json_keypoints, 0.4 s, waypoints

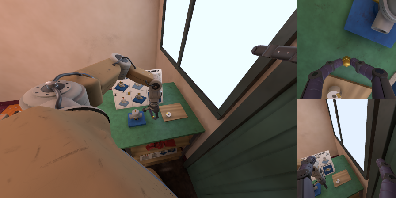R 386 11 594, 74 62 -27, 60 -79 -16, 126, tips 0 -74 146, 0 74 147. L 385 369 49, -1 0 -100, 11 99 0, 12, tips 0 15 145, 0 -14 146. Base. Head 49 45. Camera 72 63 668, 47 53 -70, 75 -66 0
{"right": {"points": [297.3, -63.3, 626.2, 342.6, 68.1, 605.5, 429.7, -46.8, 582.3], "thumb": [0.0, -74.4, 146.1], "index": [0.0, 73.6, 146.7]}, "left": {"points": [385.7, 369.0, 168.7, 386.7, 385.0, 48.7, 383.2, 352.7, 48.7], "thumb": [0.0, 14.9, 145.5], "index": [0.0, -14.2, 145.9]}, "base": [0.0, 0.0, 0.000], "head": [0.852, 0.779]}

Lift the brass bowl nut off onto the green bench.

{"right": {"points": [296.9, -63.2, 626.0, 342.1, 68.2, 605.6, 429.4, -46.6, 582.4]}, "left": {"points": [386.4, 368.0, 138.3, 387.2, 377.9, 18.3, 384.6, 358.0, 18.4], "thumb": [0.0, -4.2, 136.4], "index": [0.0, 12.9, 131.7]}, "head": [0.850, 0.778]}
